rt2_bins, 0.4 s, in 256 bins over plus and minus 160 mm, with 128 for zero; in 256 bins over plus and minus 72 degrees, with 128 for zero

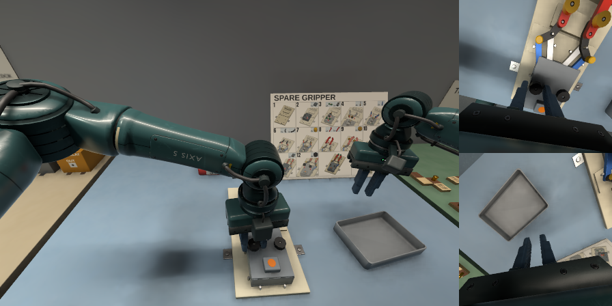R 443 -359 111, 0 0 -100, 32 95 0, 19. L 346 -70 62, -1 -2 -100, 10 -99 2, 31. Base. Camera 118 -5 443, 84 -5 -54, -6 -100 0

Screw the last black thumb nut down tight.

0 128 128 128 128 128 128 212 128 128 128 128 128 129 255 128 128 128
